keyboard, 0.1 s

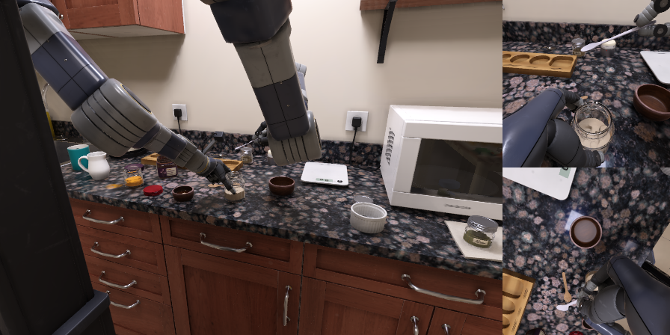R 17 220 858, -71 51 49, 42 86 -28, 0, tips 15 39 124, 17 51 125, 7 45 62, -10 43 56, -22 42 51. L -66 362 815, 59 81 6, 9 1 -100, 62, tips 16 -8 125, 24 -86 126, 6 -84 125, -10 -43 56, -22 -42 51. Base. Camera 409, 0 35 94, 100 1 0

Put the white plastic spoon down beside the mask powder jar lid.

R> d8 f2 s2 q5 l1 L> x12 thumb 0 5 0 index 0 -3 0 middle 0 -3 0
